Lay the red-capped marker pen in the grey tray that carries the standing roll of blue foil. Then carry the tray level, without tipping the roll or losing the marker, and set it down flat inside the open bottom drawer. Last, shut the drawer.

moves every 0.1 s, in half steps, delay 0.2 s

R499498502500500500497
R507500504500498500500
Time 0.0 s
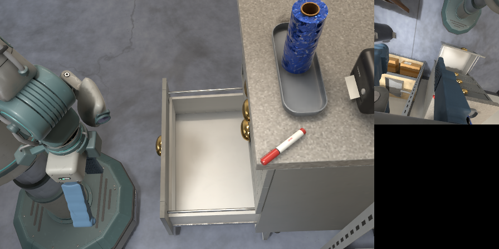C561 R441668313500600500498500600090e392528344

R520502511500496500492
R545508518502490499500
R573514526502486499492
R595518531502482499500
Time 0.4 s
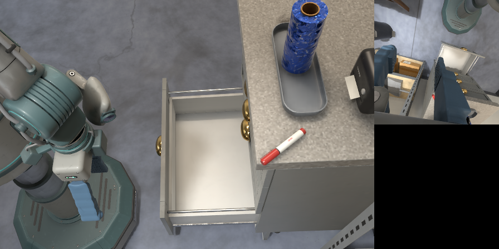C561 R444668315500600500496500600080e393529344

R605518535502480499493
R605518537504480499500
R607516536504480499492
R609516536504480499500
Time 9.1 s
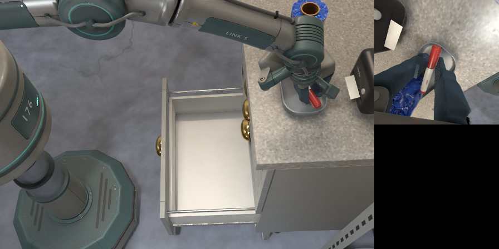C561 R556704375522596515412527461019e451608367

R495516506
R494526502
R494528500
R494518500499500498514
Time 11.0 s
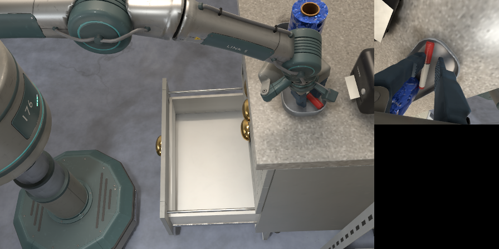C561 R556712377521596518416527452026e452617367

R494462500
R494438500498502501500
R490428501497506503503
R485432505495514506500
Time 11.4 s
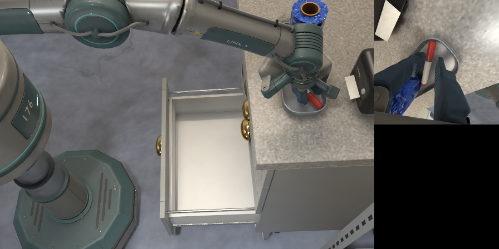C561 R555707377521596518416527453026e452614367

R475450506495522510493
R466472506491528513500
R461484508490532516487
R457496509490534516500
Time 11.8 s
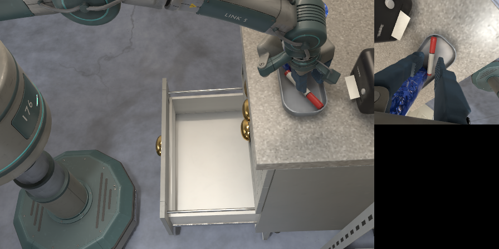C561 R552696378518598512410521462028e451601369

R457504509492534515497
R460516506494532514500
R468524506496528514500
R476530505497520511500
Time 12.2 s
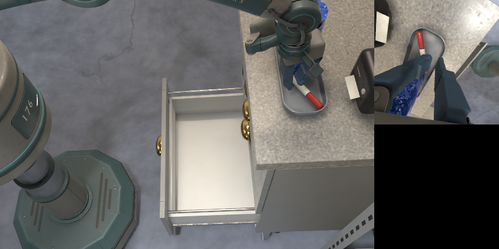C561 R545695379511599504402511481013e449596373

R486530502498512507500
R494518500
hold
hold
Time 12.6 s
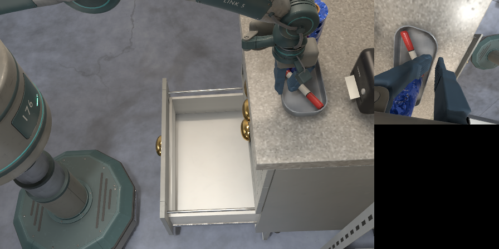C561 R541702380503600500400503497013e450601375

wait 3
R498498499
hold
R498498499
hold
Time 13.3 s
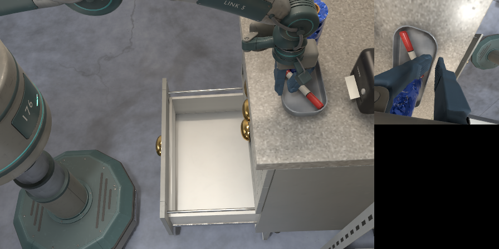C561 R541702380503600500400503497013e451602375

hold
R498508501500502500504
R501522502
R499536502500502500500
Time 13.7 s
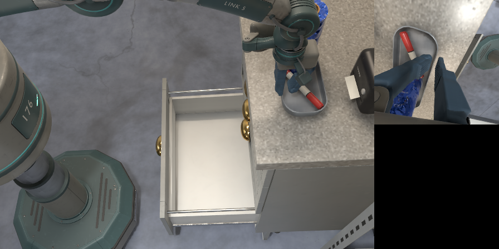C561 R541703380503600500400503497013e451603375

R498538501500502500497
R498534501
R498526501499500498494
R498514501
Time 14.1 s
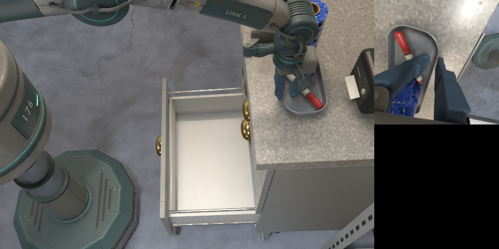C561 R542709380502600500400502498014e451610375

R498502499
hold
hold
R496496499502500499494
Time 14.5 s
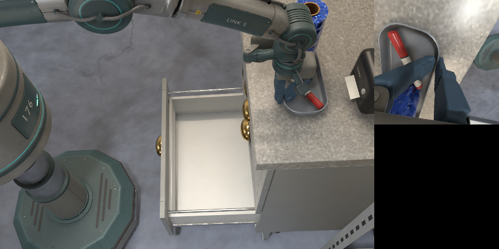C561 R543713381503600500400503498006e452614375

hold
R496496499500502500500
hold
hold
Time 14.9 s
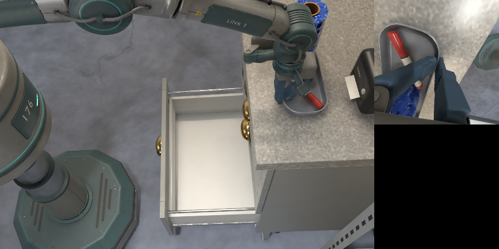C561 R542713380502600500400502498003e452614375

hold
R498496501499504496500
R494496502499506496500
R485494507499514496500
R476494510499520496500
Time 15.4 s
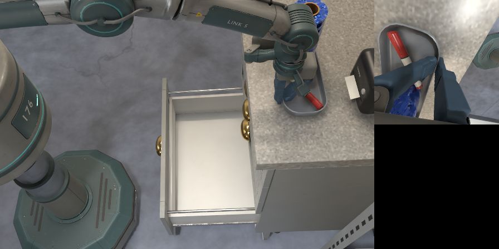C561 R542713380501600500400501499002e452615375

R469494516499526496500
R464494519499530496500
R461494522499534498500
R460494525499536498500
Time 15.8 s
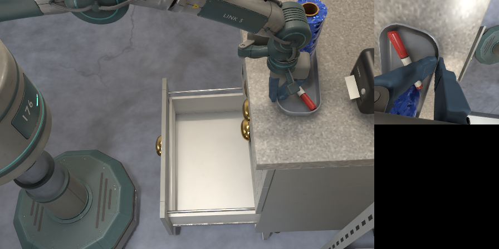C561 R538713382502600500401502511002e451607376

R463494528499538498500
R463494530499536496500
R467494529499536496500
R469494528499532498500
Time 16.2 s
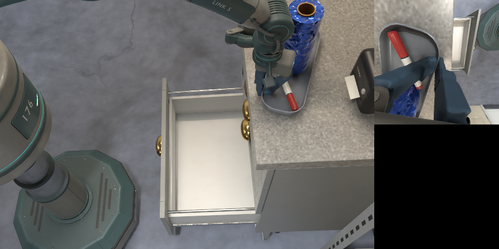C561 R530713387501600500407501536002e449597379

R477494526499528498500
R483494520498522499500
R490494514497516497500
R492494507497510497514
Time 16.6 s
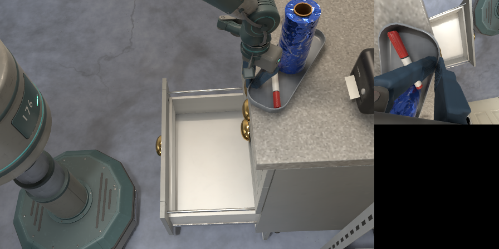C561 R524713393501600499418501557002e447591383

R494494502498504499507
hold
R498498499
R498500499499500498500
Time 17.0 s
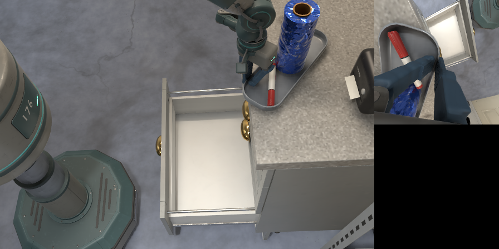C561 R523713396502600499422502563017e447590384

hold
hold
hold
R496484501
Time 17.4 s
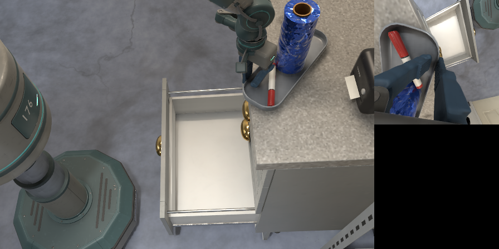C561 R523713396502600498422503563013e447589385

R494470502500500500505
R496454501500502500500
R496450499502504499500
R495456506504512501497
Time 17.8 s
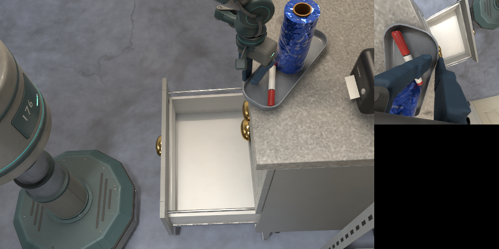C561 R522709396502600498422503563015e446587385

R493472511509522503500
R490482514512530505500
R487486512512534505500
R485488511512536507500
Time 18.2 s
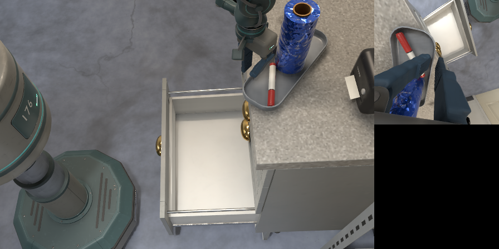C561 R522702397501600502430499571015e444582384

R484490509515538508500
R485492507515538508500
R485494505513536509500
R487494504512536511500
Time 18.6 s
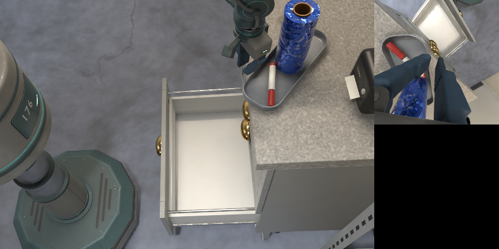C561 R519700400498599512451489587015e444580382

R487494504512536511500
R489496504514536510500
R490496503514536510505
R492496502514536510500
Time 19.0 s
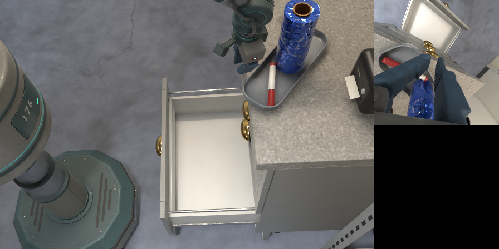C561 R517700401495598521476479595015e444579380

R493494504512536511506
R495494504512536511500
R497494503512536513505
R500496500512536513500
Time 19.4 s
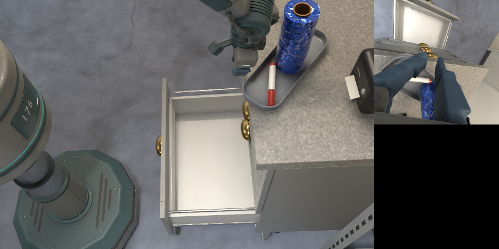C561 R516699402494595531504469595021e444579376

R502496499514536512504
R502494501514536512500
R504494501512536513504
R506492500512536513500
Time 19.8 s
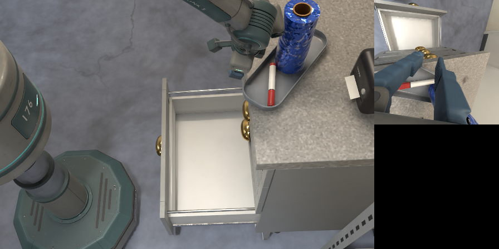C561 R516699402495591541531463587030e445580373

R508494498514536512505
R510494497514534512500
R511494496514534512504
R513494496514534512500
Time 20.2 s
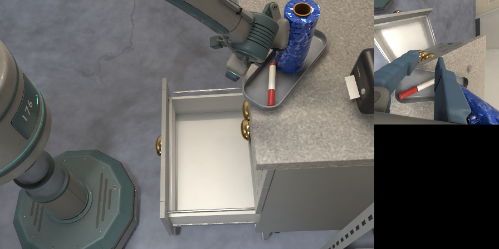C561 R518698402498587550556459572039e445581370

R515494495515536514504
R517494495515536514500
R519492494515534514505
R519494494515534514500
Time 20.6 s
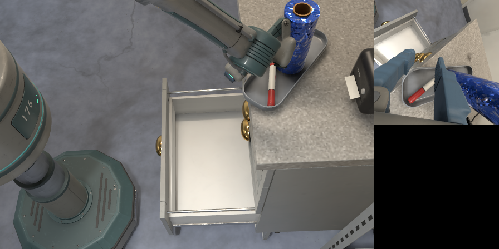C561 R521697401503581558576460552047e446583366

R521494494515534514504
R524496490517534514500
R526494488517534514505
R526496488517534514500
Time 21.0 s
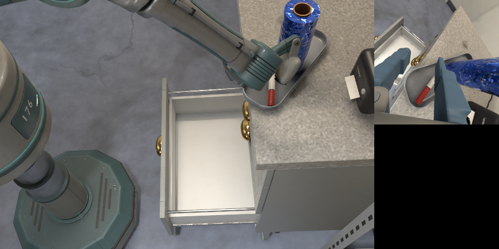C561 R525697400509576564588464531056e447586363

R526496488517532514505
R529498487517532514500
R531496486519532513505
R529498487519532515500
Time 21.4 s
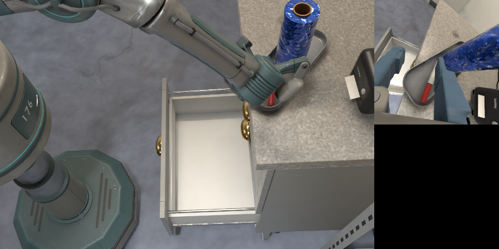C561 R532696397518569570596473502066e447590359

R531498484519532513506
R534500481519532513500
R534502481521532514506
R535502483521532514500
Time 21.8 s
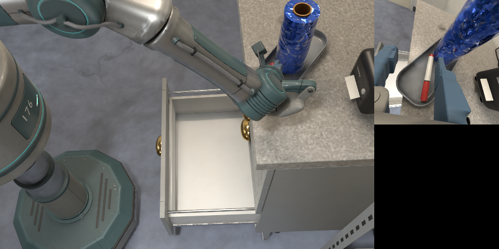C561 R539697394527562574596485477077e448594356

R535502483521532513507
R537502484522530512500
R538504486524530511500
R539504492524528511500
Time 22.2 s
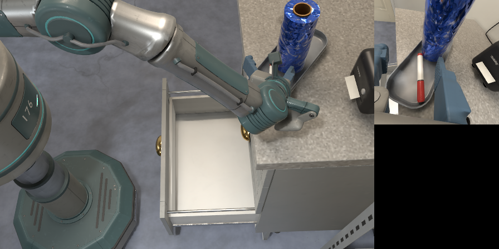C561 R547698390538554575589500455090e449601354

R537502497522526512500
R528502504519518509500
R519498509514512504500
hold
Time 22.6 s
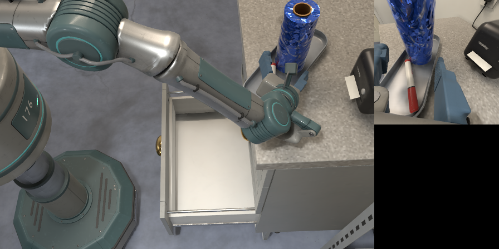C561 R555699388547546575578517440090e450609352

R501496504
hold
hold
hold
hold
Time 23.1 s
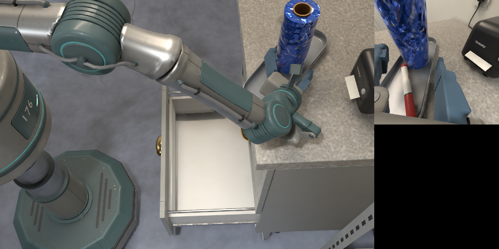C561 R557699389549543576576521438090e450613353

hold
R497496503
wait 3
R500506508
R503516518
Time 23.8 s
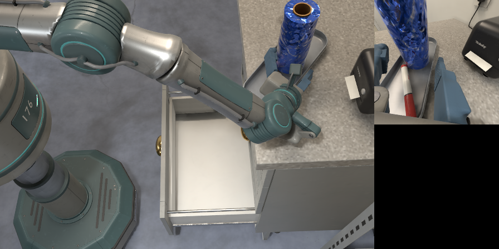C561 R557699390550543576576521438090e450613353

R508532527500498500500
R509538531
R506536527
R502522520
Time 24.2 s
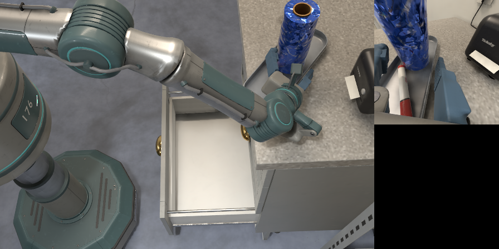C561 R559704393549543576577521439090e451618355

R499508509
hold
hold
R498498501500500500496
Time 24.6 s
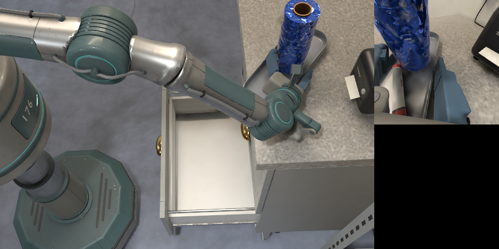C561 R560708397549543576577521439090e451626357

hold
hold
R498496501499502498506
R496496501500500500514
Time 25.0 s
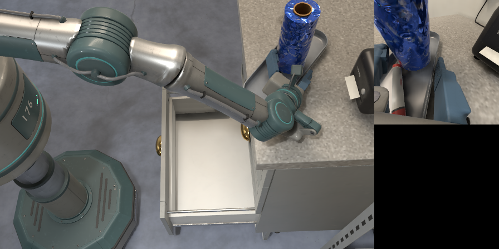C561 R560709397548543576577521440086e451627357

R496496501500500500500
hold
R496496501500502500496
R496496501500500500492
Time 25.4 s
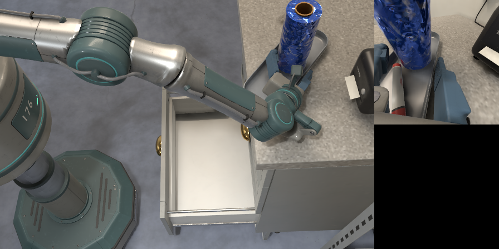C561 R560709397548543576577521440090e451627357

hold
hold
hold
R496496501500502500496
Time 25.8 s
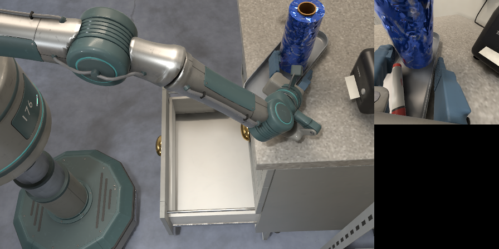C561 R560709397548543576577521440082e451627357

hold
hold
hold
R497498503500500500495
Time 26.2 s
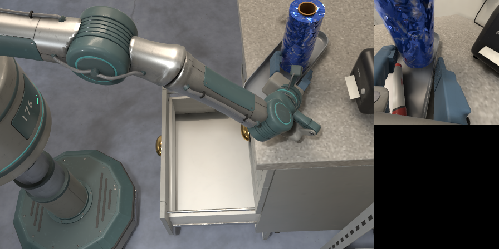C561 R560709396549543576577521439078e451626357

hold
hold
R496496501
R496496501500500500496
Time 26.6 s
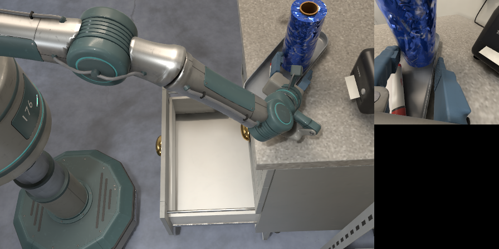C561 R560709397549542576577521439074e451627357

hold
hold
R496496501498500501495
hold
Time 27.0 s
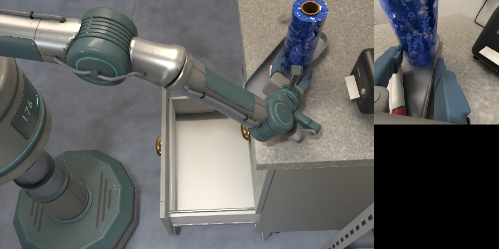C561 R560709397549542576577521440070e451627357

hold
hold
R499496502500502500496
hold
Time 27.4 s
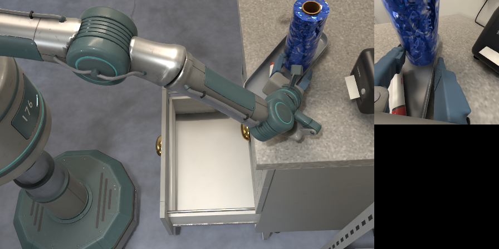C561 R560709396548543576577521440065e451626357

R493498498
R488498487
R485496484500500500488
hold
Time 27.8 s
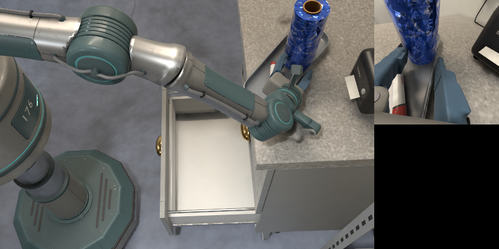C561 R560709396549543576577521439061e451626357

hold
hold
R496498501498500499482
R496498501493500498500
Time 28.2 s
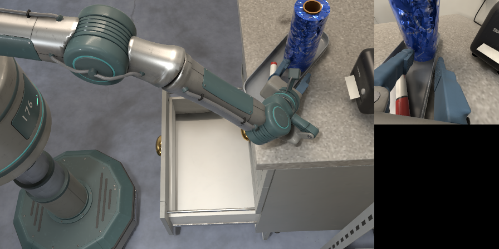C561 R558709394549543576577521439049e451624355

R497500503486500496487
R495502506477498494500
R494502506473498494491
R495500506470498492500
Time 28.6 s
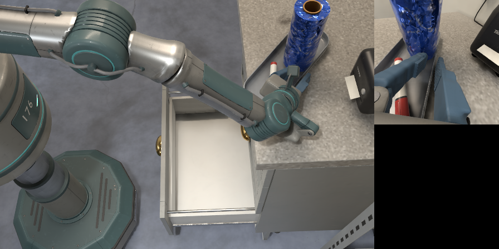C561 R558709394549547573577515438022e451622356

R495502506475498495500
R497500503
R498498501496500499500
hold
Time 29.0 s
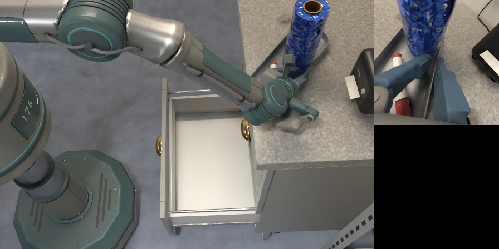C561 R558710395551556565578501438013e451613360

R496496501500500500495
hold
hold
hold
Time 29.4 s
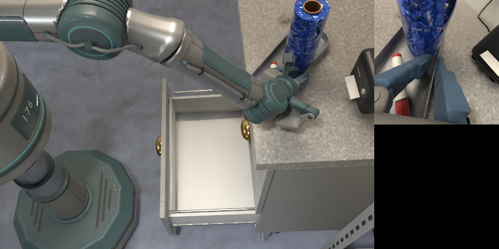C561 R558710395551557564579500438013e451613360

R496496501500500500494
hold
R496496501
hold
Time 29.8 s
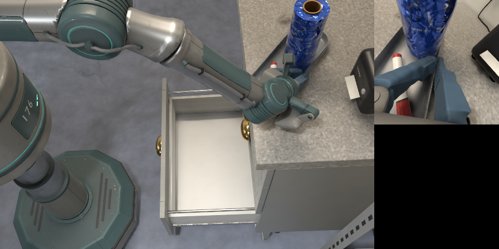C561 R558710395551557564578500438002e451612360

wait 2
R496494501
R496490501
R498482501
R496474501502500501500
R496468501
